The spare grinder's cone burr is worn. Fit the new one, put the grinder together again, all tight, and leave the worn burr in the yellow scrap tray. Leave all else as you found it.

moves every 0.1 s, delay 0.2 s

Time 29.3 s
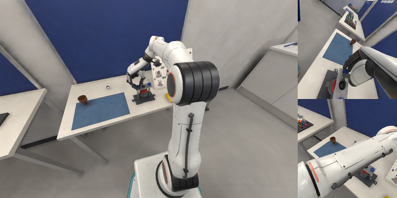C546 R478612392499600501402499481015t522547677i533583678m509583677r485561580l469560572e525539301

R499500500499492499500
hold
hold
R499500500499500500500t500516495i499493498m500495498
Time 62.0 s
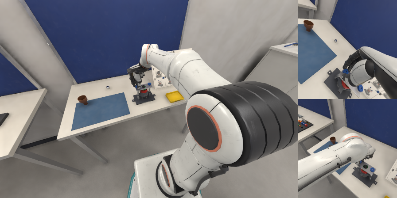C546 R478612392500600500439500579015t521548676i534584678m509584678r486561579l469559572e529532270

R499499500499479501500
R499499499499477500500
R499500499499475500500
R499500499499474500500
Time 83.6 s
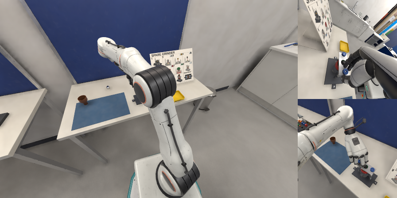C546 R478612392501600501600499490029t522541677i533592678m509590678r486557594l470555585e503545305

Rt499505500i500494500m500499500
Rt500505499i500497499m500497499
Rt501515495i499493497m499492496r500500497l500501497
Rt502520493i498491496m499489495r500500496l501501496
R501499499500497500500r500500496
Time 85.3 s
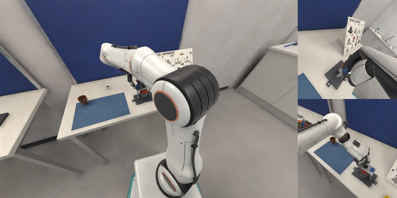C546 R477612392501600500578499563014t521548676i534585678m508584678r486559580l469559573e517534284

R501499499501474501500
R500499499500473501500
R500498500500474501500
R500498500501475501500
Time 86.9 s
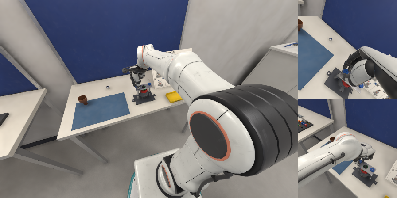C546 R477612392501600501453500588014t520548676i534584678m508583678r485560580l469559573e529532268

R499498499500481501500
R499498499499481501500
R499499499498479501500
R499500499498478500500
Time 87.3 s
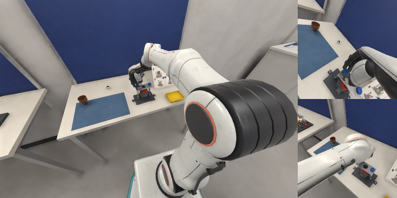C546 R478612392500600502431499572014t521548676i534584678m508583677r486561579l469559572e528532272

R499500499499477500500
R499500499499475501500
R500501499498474501500
R500501499498474500500
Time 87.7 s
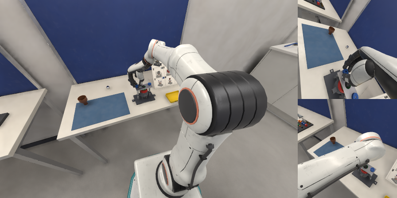C546 R478611392500600502411500546014t521548676i534584678m508583677r486561579l469559572e527533280

R499501498498474500500
R499500498498474500500
R499500498498473500500
R499500498498473499500
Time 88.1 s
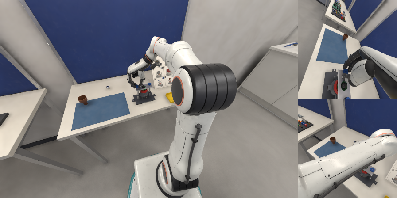C546 R478611392500600502401500512014t522548676i534584678m508582677r486561579l469559572e526535292

R499500498497474499500
R499500498497477499500
R499501498498482500500m501489496
R499500498498489500500
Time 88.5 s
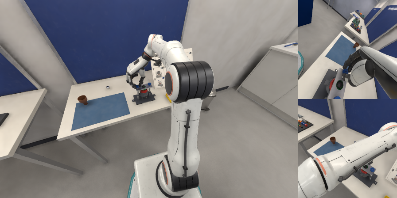C546 R478611392499600502405500468014t522548676i534584678m508582677r486561579l469559572e524540305

R499500498498495499500
hold
hold
hold
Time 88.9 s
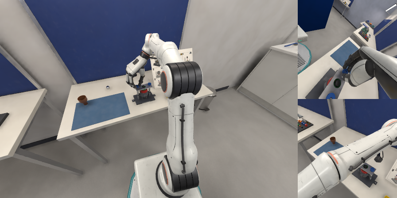C546 R478612392499600501413500450014t522547676i534584678m509583678r486561579l469559572e522544311

R500498497
R500497497
R500497497
hold
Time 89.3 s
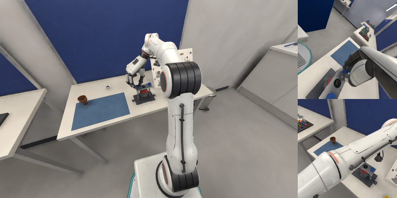C546 R478611392500600500413500450014t522547676i534584678m509583678r486561579l469559572e522544311

hold
Rt501514496i498493498m500494498
Rt500501500i500499500m500499500
Rt500499500i500501500m500501500
Rt500499500i500502500m500502500
Rt501500500i500503500m500503500
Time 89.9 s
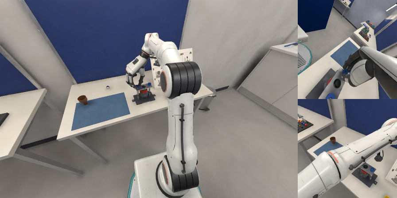C546 R478611392499600500413500450016t522546677i534584678m509583679r486561579l469559572e522544311

Rt501499500i500503500m500503500
Rt500493499i500508500m500510499r500497504l500500503
Rt499491499r500496505l500499505
Rt499494500i500506500r500497509l501496506
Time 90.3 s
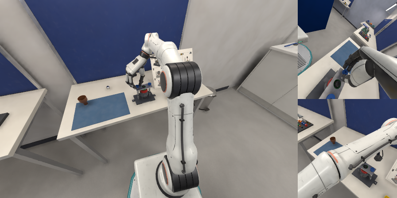C546 R478611392500600500413500451022t522543677i534587678m509586678r486561579l469559572e522544311

Rt499500500r500499507l501497507
Rt500502500i499501500r500499505l500500504
R501500499r500500503l500501504
R501501499500503500500r500500503l501500503
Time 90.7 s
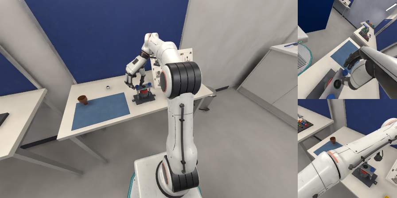C546 R478611392500600500413500451038t521536677i534595678m509595678r486557588l469555580e522544311

R501500500500508500500r500500503
R501499499500515500500
R501499499500522500500
R501499499501526501500
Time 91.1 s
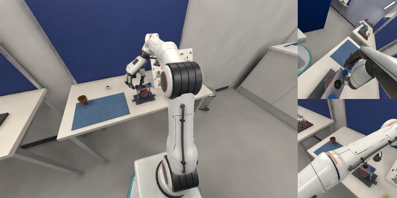C546 R478612392500600499410500456036t521538676i533595678m509595678r486557593l470556584e522543310

R501499499502527501500
R501499498501527500500
R500499499501527500500
R500499499502526501500
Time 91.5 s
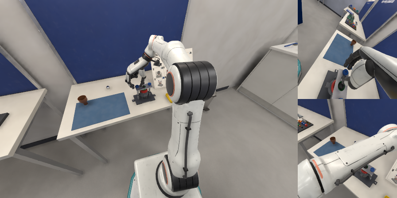C546 R478612392500600499401500490036t521538676i533595678m509595678r486557593l470556584e525538299

R500498498502526501500
R501498498502526500500
R500499498502525500500
R500499498502524500500
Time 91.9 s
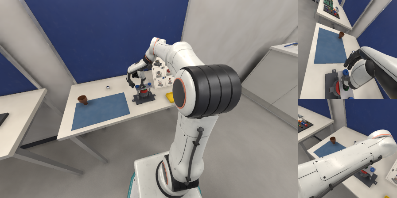C546 R477612392499600499405500530036t521538676i533595678m509595678r486557593l470556584e527534287

R501499499501523500500
R501499499501522500500
R501499499501520500500
R500499499501519499500
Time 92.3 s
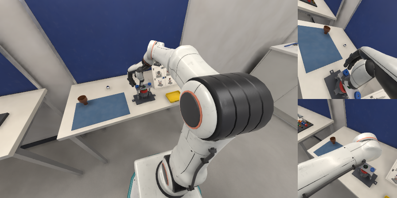C546 R477612392499600499422500562036t521538676i533595678m509595678r486557593l470556584e528532276

R500499499501518499500
R500499499501517499500
R501499499501516499500
R501499499501515500500
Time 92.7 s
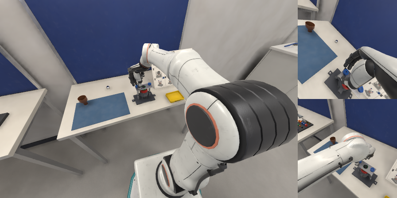C546 R477612392499600499441500581036t521538676i533595678m509595678r486557593l470556584e529532270

R500499499501516500500
R500500499500516499500
R500499500500516499500
R500499500501517499500
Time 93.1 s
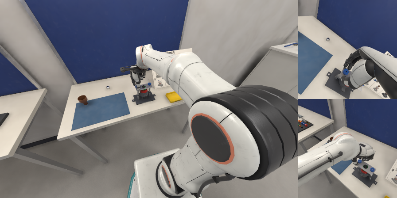C546 R477612392499600500466499594036t521538676i533595678m509595678r486557593l470556584e530532267

R501499500501519499500
R500499500500520499500
R500500500500522500500
R500500500500524500500
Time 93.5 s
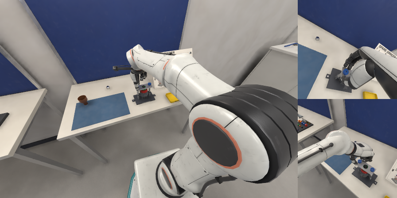C546 R477612392499600501491499600036t521538676i533595678m509595678r486557593l470556584e530532267

R501500499500526499500
R500499499499526499500
R500500499499526499500
R501500500499526499500
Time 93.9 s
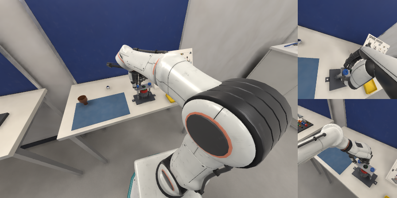C546 R477611392499600502527499596036t521538676i533595678m509595678r486557593l470556584e528532271

R500501499499527499500
R500501499499527499500
R500501499499526499500
R501501500498526500500
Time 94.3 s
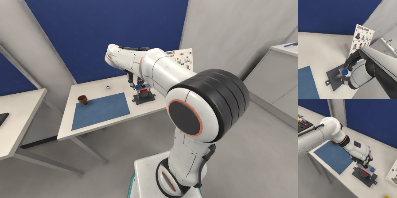C546 R477611392499600502558499581036t521538676i533595678m509595678r486557593l470556584e521533279

R501501500498526500500
R500501499499526499500
R500501499499526499500
R500501499498526500500
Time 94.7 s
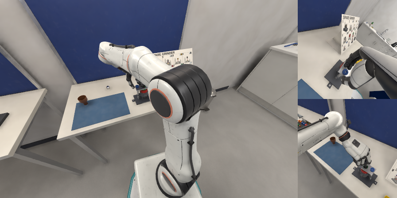C546 R478611393500600502588499547036t521538676i533595678m509595678r486557593l470556584e513536289

R501501499498526500500
R501501499499524500500
R501501500499518501500
R501500499498511501500
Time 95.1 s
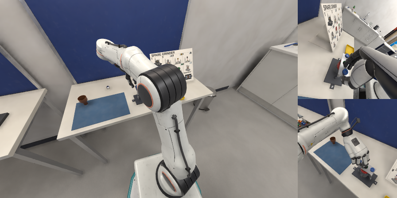C546 R478611392501600502600499509036t521538676i533595678m509595678r486557593l470556584e506541300

R501500499498505500500
hold
hold
R501499499
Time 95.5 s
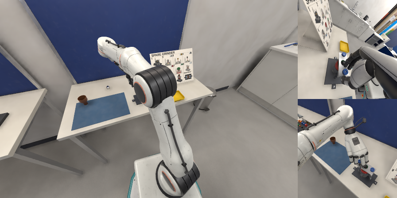C546 R478611392501600501600499490036t521538676i533595678m509595678r486557593l470556584e503545305

Rt500504500i500496500m499496500
hold
Rt500504500i500495500m500496500
Rt500503500i500495500m500496500
Rt500503500i500495500m500496500
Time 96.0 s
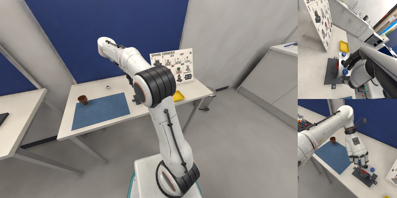C546 R478612392501600500600499490032t522540676i533593678m509593678r486557593l470556584e503545306

Rt500503500i500495500m500496500
Rt500503500i500495500m500496500
Rt500504500i501500500m500496500
Rt500499500i500501500m500495500
